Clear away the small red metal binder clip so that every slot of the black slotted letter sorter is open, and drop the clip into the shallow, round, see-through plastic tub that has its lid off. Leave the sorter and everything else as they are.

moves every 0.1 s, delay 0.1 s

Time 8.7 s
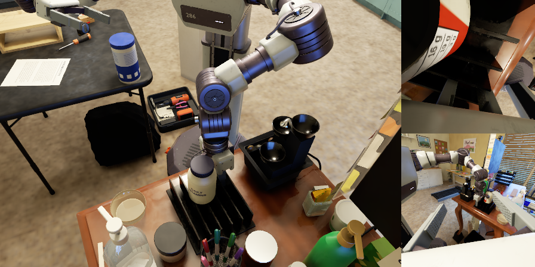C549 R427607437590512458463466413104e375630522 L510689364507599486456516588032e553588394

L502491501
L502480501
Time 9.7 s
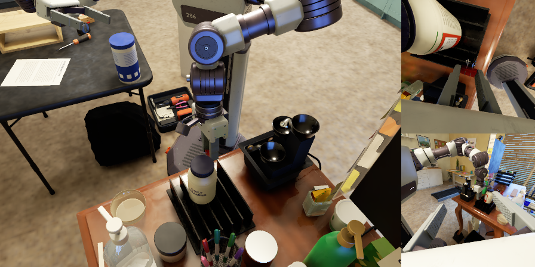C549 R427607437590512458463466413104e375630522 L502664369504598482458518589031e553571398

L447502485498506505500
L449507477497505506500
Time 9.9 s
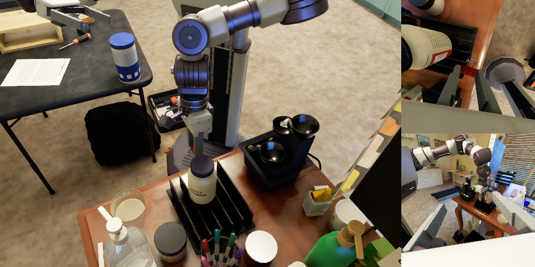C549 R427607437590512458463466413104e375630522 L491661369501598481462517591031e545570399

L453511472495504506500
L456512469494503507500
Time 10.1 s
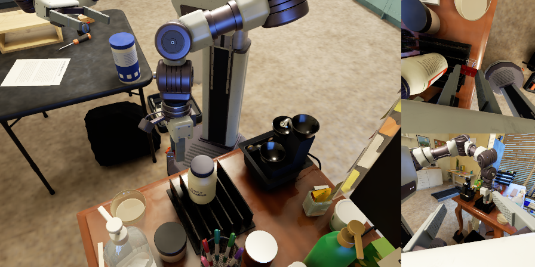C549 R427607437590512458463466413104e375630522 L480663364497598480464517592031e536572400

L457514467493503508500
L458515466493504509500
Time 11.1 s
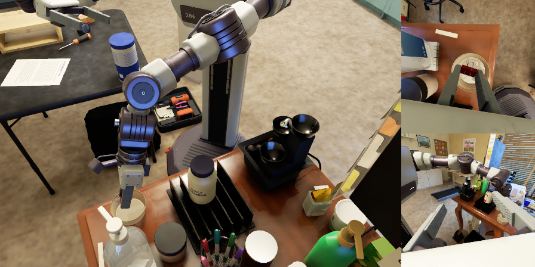C549 R427607437590512458463466413104e375630522 L449677340476592468470525592031e511595404

hold
hold
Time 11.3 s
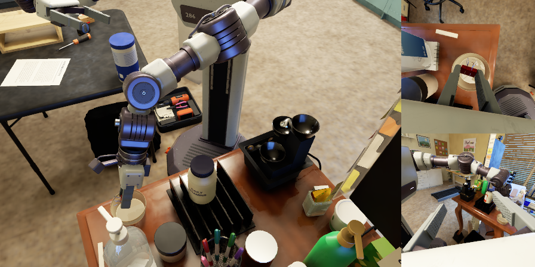C549 R427607437590512458463466413104e375630522 L449677340476591468470525592031e512595404

hold
hold
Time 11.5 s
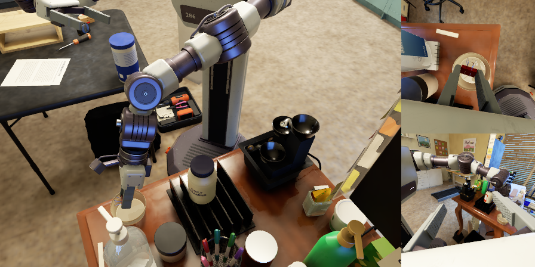C549 R427607437590512458463466413104e375630522 L449677340475591468470525592031e513595404

hold
L503499503
hold
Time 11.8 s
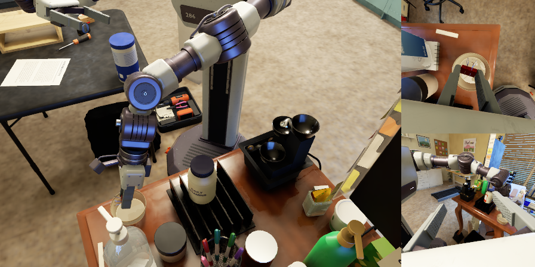C549 R427607437590512458463466413104e375630522 L449677340475591468470525592031e512595404

hold
hold
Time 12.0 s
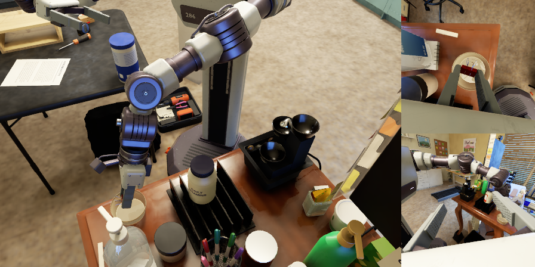C549 R427607437590512458463466413104e375630522 L450677340475591468470525592031e513595404

hold
L501507501
L500515500
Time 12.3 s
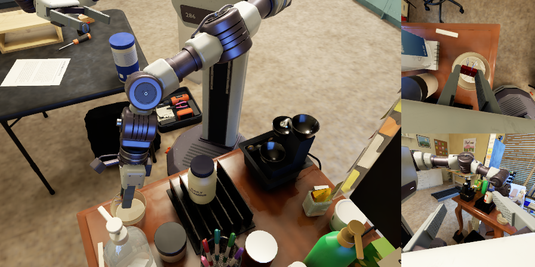C549 R427607437590512458463466413104e375630522 L449677340475591468470525592031e513595404

L500517500
L502515500
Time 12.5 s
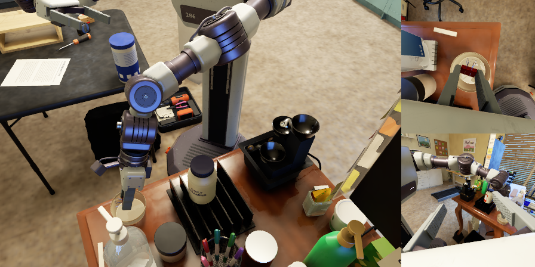C549 R427607437590512458463466413104e375630522 L449680340475591468470524592031e512598404

L502512501
L502510502
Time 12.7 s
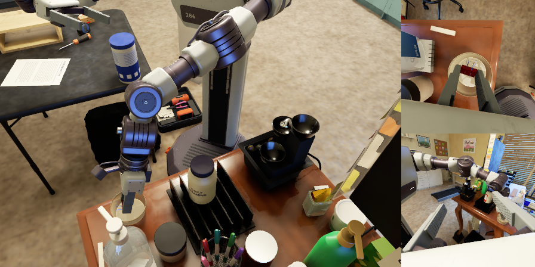C549 R427607437590512458463466413104e375630522 L449684340476591468470525592031e511600405

L502507501
L502506501500500500514
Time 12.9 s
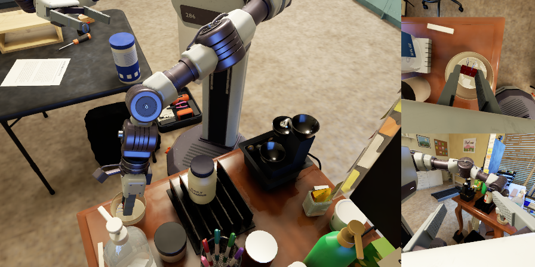C549 R427607437590512458463466413104e375630522 L449686340475591468470525592031e510602405

L502504502500500500510
hold
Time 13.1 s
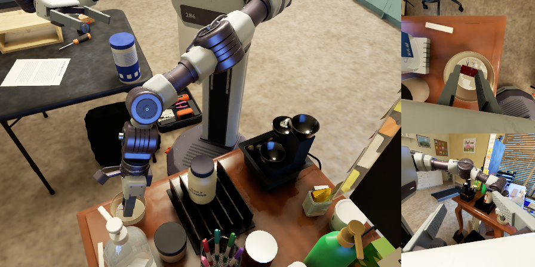C549 R427607437590512458463466413104e375630522 L449688340475591468470525592032e509604405

hold
hold
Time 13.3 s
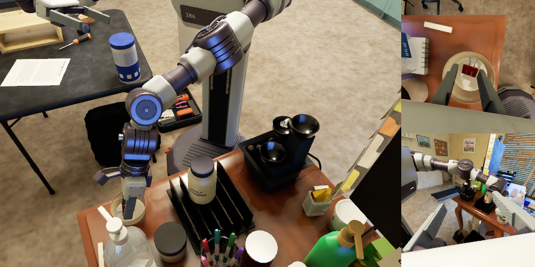C549 R427607437590512458463466413104e375630522 L448688340476591468470525592041e509604406

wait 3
L503498501
hold
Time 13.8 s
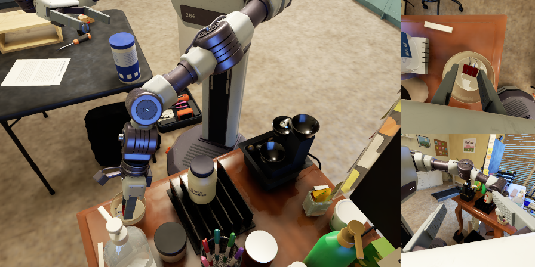C549 R427607437590512458463466413104e375630522 L449688340476591468470525592041e509604405

hold
L503499503
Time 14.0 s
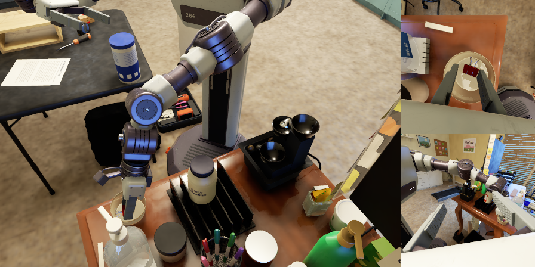C549 R427607437590512458463466413104e375630522 L449688339476591468470525592041e509604405

hold
L503496502
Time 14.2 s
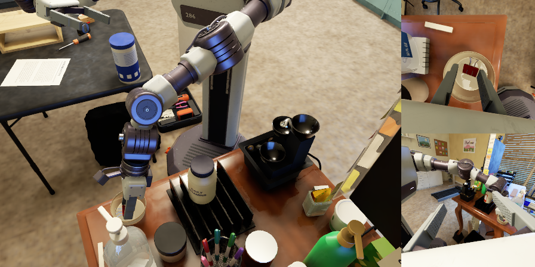C549 R427607437590512458463466413104e375630522 L449688340476591468470525592041e509604405

L503483502
L505469504500500500507
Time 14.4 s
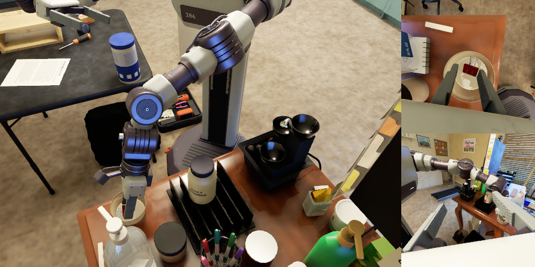C549 R427607437590512458463466413104e375630522 L449687340476591468470525592041e510604405

L507458508
L510454512500500500521
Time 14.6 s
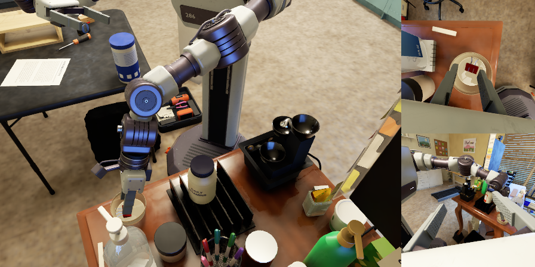C549 R427607437590511458463466413104e375630522 L449680340476591468470525592045e512599404

L512455515
L514460516500500500525
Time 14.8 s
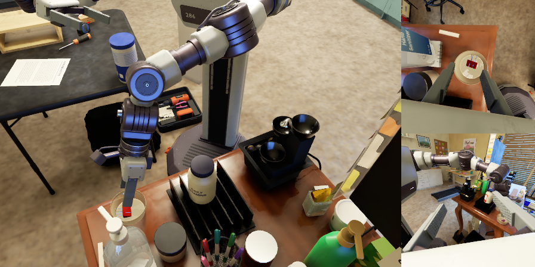C549 R427607437590511458463466413104e375630522 L451670343475591467470525592060e516591402

L513468516501500500500e516473499
L512474514
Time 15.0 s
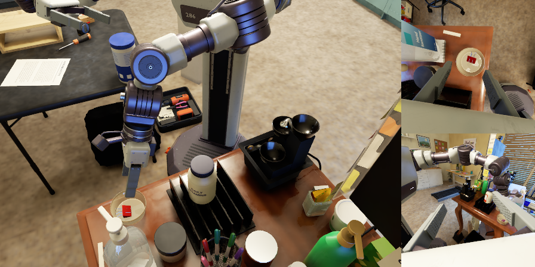C549 R427607437590512458463466413104e375630522 L454662346475591467470526592072e522584401

L508485510
L504494504
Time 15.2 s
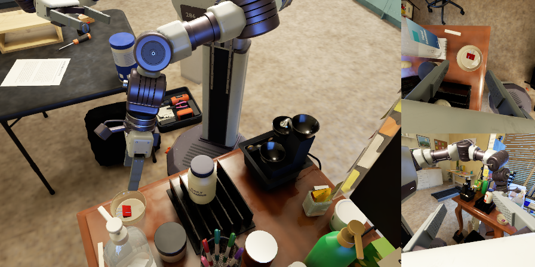C549 R427607437590511458463466413104e375630522 L456657348475591467470525592080e526578401

hold
hold
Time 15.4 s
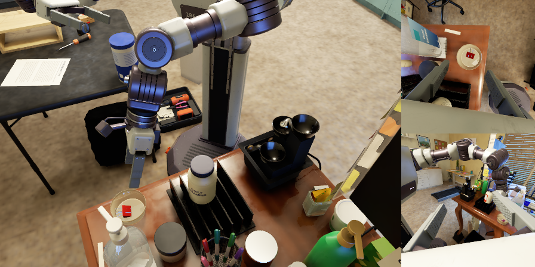C549 R427607437590512458463466413104e375630522 L456657349475591467470525592080e527577401

hold
hold
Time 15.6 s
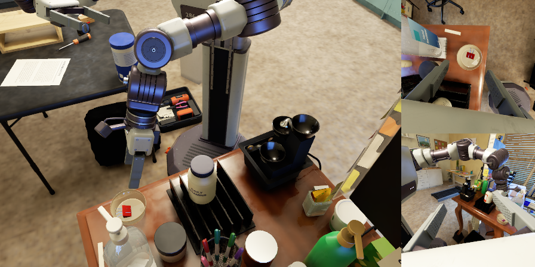C549 R427607437590512458463466413104e375630522 L456657348476591468470525592080e526577401

hold
hold
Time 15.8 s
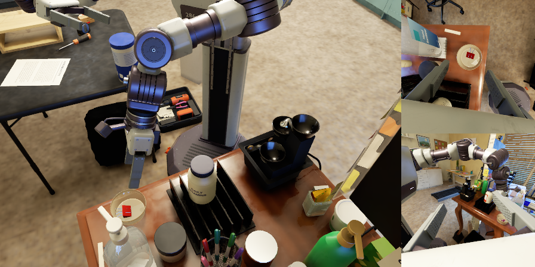C549 R427607437590512458463466413104e375630522 L456657349476591468470525592080e526577401

hold
hold
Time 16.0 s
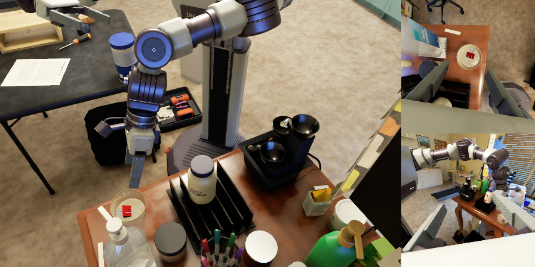C549 R427607437590512458463466413104e375630522 L456657349476591468470525592080e526577401

hold
hold
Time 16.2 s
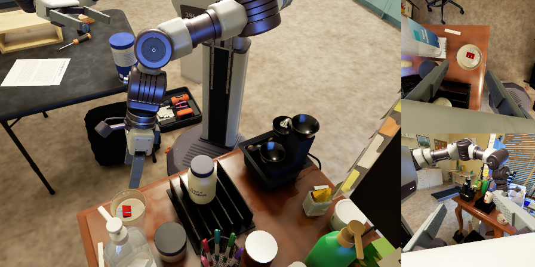C549 R427607437590512458463466413104e375630522 L456657349476591468470525592080e526577401

done
